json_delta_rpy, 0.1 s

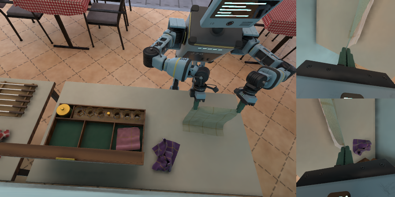R 600 -125 219, 46 7 -89, 89 -2 46, 2. L 599 136 218, 47 -7 -88, -88 -2 -47, 2. Base. Camera 1031 -432 1022, -50 3 -86, -5 100 6

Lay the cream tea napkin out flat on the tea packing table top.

{"right": {"position": {"x": -7.0, "y": 0.0, "z": -7.1}, "grip": 0.00}, "left": {"position": {"x": -7.5, "y": 0.2, "z": -7.3}, "rotation": {"roll": -0.1, "pitch": 0.3, "yaw": 0.1}, "grip": 0.00}}
